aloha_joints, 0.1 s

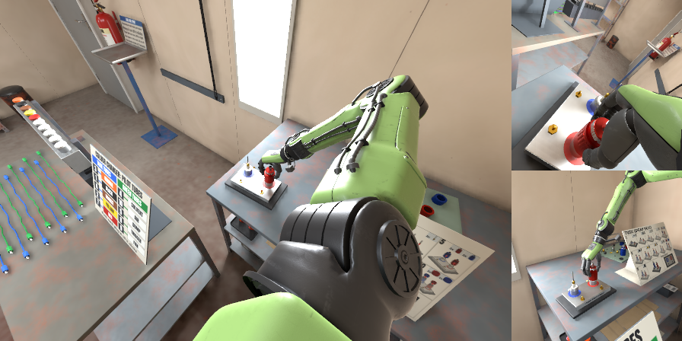R joints -53 93 91 3 88, 373 -509 941, 0 0 -100, 99 11 0, 40, tips 15 18 124, 24 73 126, 6 74 126, -10 40 66. Torso joints 834. Base. Head -52 50. Camera 98 -61 1585, 39 -51 -77, -79 -61 0
[-0.929, 1.616, 1.582, 0.057, 1.533, 0.42, 0.015, 0.018, 0.124, 0.024, 0.073, 0.126, 0.006, 0.074, 0.126, -0.010, 0.040, 0.066, 0.834, 0.000, 0.000, 0.000, -0.909, 0.873]

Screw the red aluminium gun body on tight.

[-0.928, 1.615, 1.583, 0.055, 1.532, 0.25, 0.016, 0.027, 0.123, 0.023, 0.067, 0.124, 0.006, 0.069, 0.124, -0.010, 0.040, 0.064, 0.834, 0.000, 0.000, 0.000, -0.909, 0.873]
